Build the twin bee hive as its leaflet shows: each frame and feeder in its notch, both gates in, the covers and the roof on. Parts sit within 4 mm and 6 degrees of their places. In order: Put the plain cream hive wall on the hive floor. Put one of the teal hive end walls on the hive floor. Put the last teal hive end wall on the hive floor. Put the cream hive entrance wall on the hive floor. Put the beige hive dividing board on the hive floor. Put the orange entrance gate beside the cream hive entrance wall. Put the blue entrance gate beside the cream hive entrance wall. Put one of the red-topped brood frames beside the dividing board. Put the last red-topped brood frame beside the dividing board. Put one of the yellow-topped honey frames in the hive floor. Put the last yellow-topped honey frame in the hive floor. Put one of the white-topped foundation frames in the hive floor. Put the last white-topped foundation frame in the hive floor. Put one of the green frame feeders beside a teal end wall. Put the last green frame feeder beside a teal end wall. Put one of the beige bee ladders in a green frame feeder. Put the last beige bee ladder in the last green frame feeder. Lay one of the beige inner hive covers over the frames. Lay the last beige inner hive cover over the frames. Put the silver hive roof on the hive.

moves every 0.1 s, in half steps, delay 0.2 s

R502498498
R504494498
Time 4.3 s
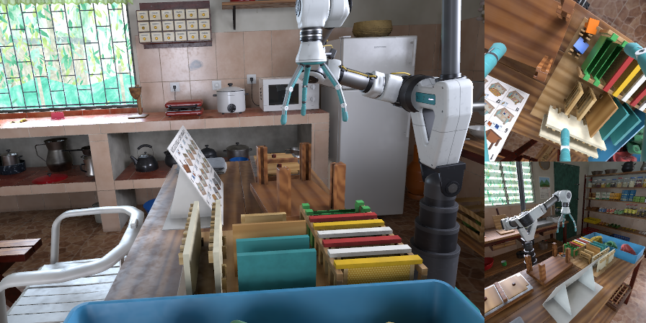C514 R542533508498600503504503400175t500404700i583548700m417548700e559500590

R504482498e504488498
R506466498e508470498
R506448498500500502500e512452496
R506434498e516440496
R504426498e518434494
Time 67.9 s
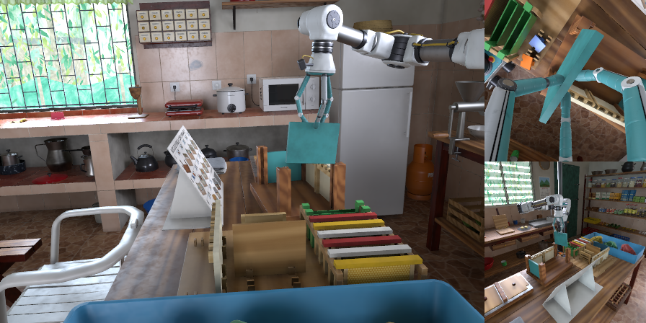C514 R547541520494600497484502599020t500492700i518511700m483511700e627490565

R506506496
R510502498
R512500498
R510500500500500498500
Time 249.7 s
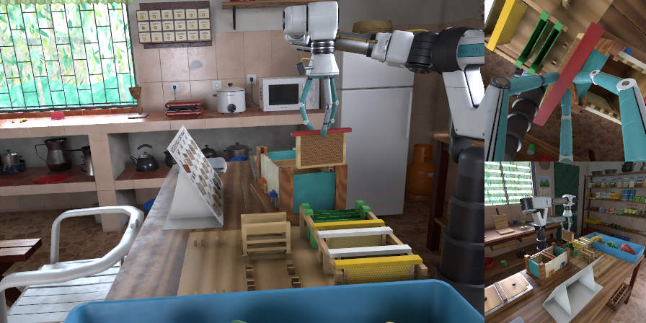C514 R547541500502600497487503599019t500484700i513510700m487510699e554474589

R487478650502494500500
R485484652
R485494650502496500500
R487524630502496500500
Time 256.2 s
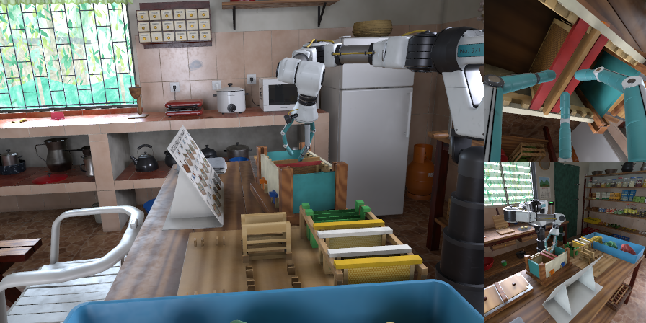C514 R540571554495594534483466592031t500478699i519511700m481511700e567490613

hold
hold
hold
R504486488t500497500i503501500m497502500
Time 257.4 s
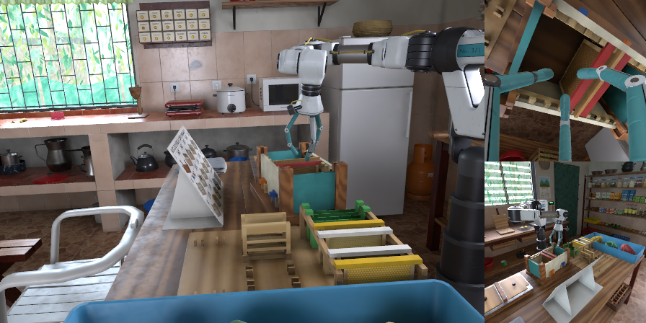C514 R543568534498598521485479596039t500474699i523513700m477513700e561489606

R525516359488506498500
R523518360486506498500
R523520360486504500500
R525518363486504500500e470512397
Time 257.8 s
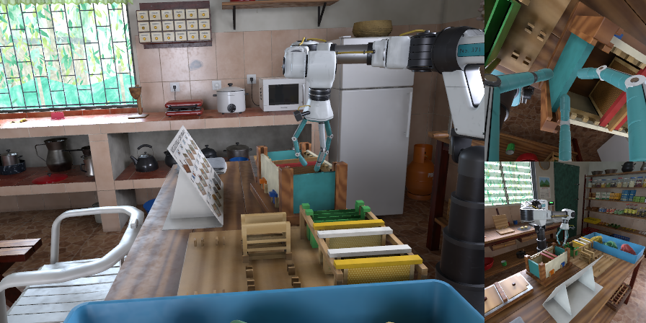C514 R546570512500599516488485598039t500474699i523513700m477513700e552490588

R525514363486504500500
R525514363488506498500
R525514361488506498500
R525516361488506500500
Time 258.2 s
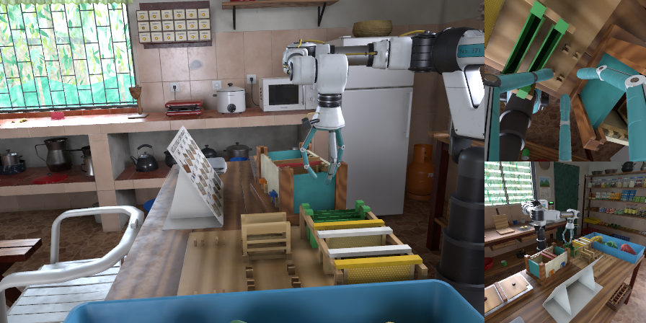C514 R550573490501600509490491599039t500474699i523513700m477513700e546492571

R525516361486506500500
R525516369486506500500
R525520381488504500500
R520526410
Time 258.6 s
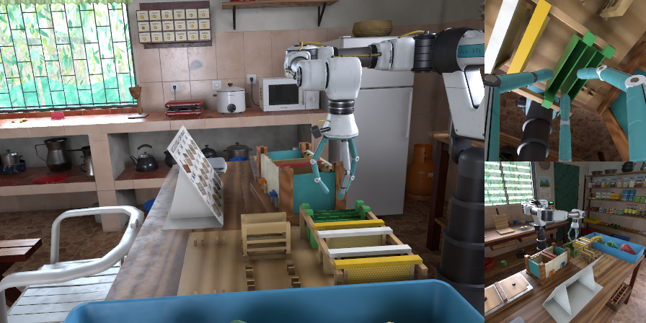C514 R553576467502600503493497600039t500474699i523513700m477513700e544495553

R513532442494502500500
R509526470
hold
hold
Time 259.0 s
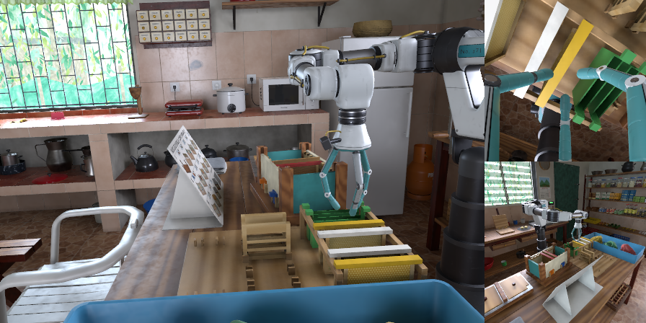C514 R556581453503600499495501600039t500474699i523513700m477513700e545499540

hold
hold
R500516500498500502500
R498532500
R500544500
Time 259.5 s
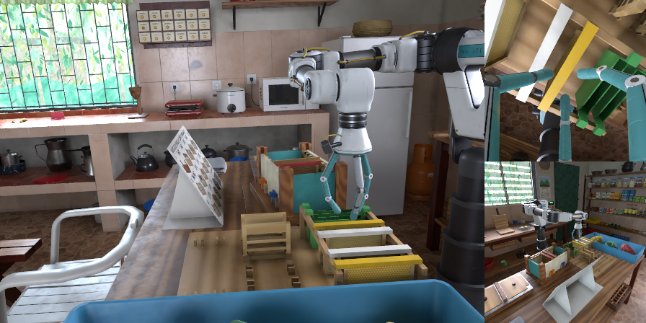C514 R556582452503600498495502600039t500474699i523513700m477513700e545500539

R500542498
R502528498
hold
hold
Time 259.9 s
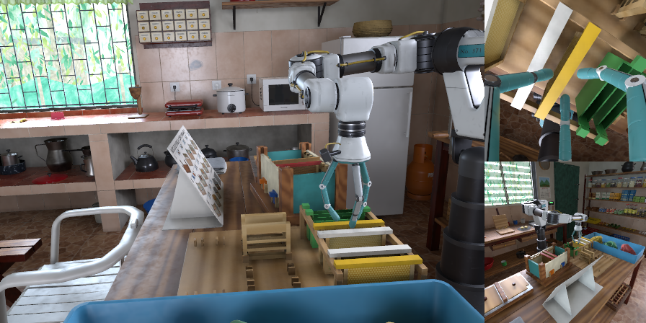C514 R555588452502600497495503600039t500474699i523513700m477513700e545503540

hold
hold
Rt500513500i491495500m509495500
hold
hold
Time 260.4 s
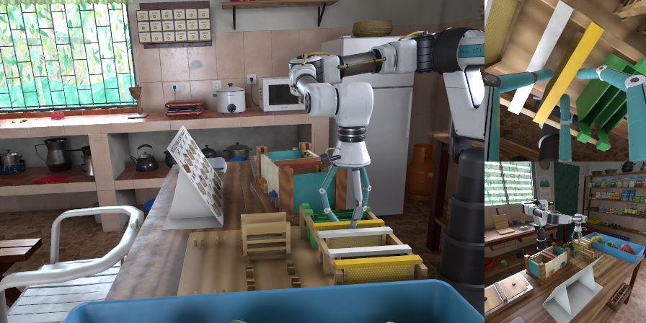C514 R555590452502600497495503600039t500474699i523513700m477513700e545504540

Rt500508499i495496499m505496499
Rt500511498i493494499m507494499
Rt500515497i492492498m508492498
Rt500518495i492490497m508490497
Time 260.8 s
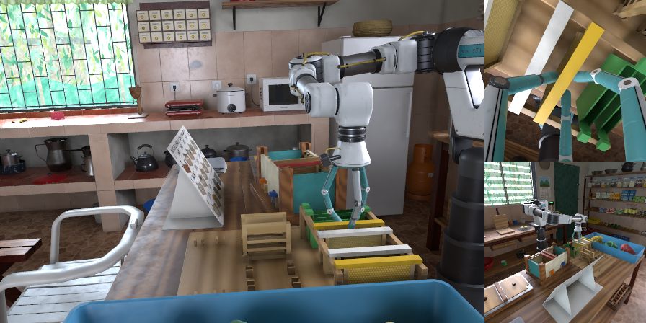C514 R555590452502600497495503600022t500483701i514510700m485510700e545504540

Rt500520493i494488496m507488496
R502500500t500520492i495486495m506486495
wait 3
R502476498
R500454498
R500428498
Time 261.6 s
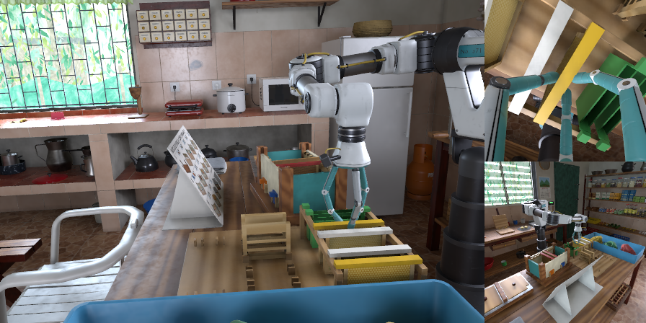C514 R555590452502600497495503600019t500484700i513509699m488509700e545504540

R502412500
R502398502
R504388508
R501378524e497432528
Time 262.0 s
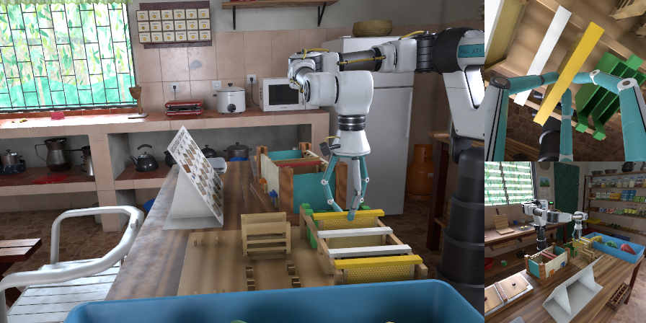C514 R555581452502600497495503600019t500484700i513509699m488509700e545500540

R499372546500498500500
R494382576
R490400600500496500500
R485426622502496500500
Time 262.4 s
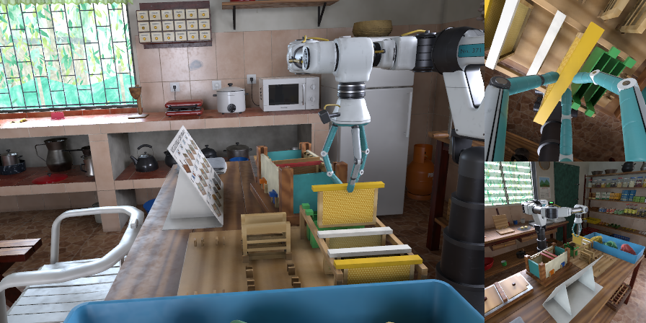C514 R555564455502600497495503600019t500484700i513509699m488509700e544490544

R483444636502496500500
R483458642502496500500
R483462646502496500500
R483464644502494500500
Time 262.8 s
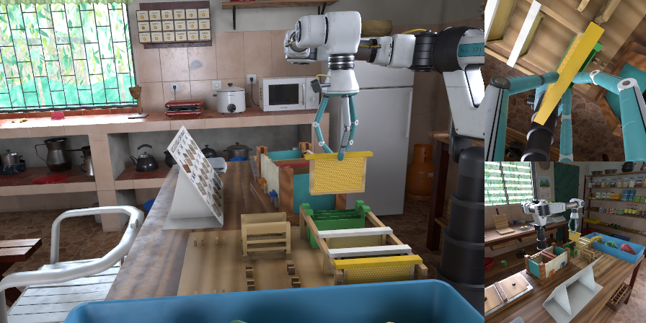C514 R552550473502600496493504600018t500484700i513509699m488509699e545484561

R481462642
R481466640502494500500
R481468640
R481468642502496498500e571504630
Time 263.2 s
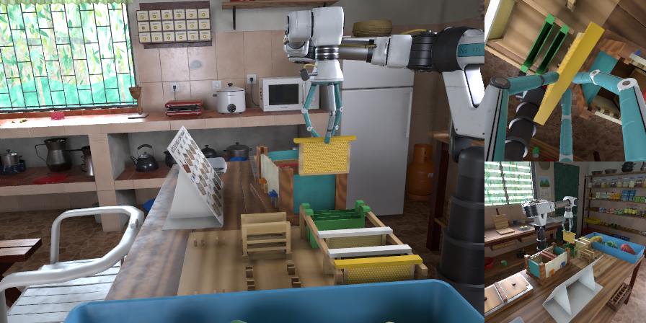C514 R549545496501600497490504599018t500484700i512509699m488509699e550484584

R481466646502496498500e579502624
R481464648502496500500e587506622
R479462648502494500500e591506614
R481460648
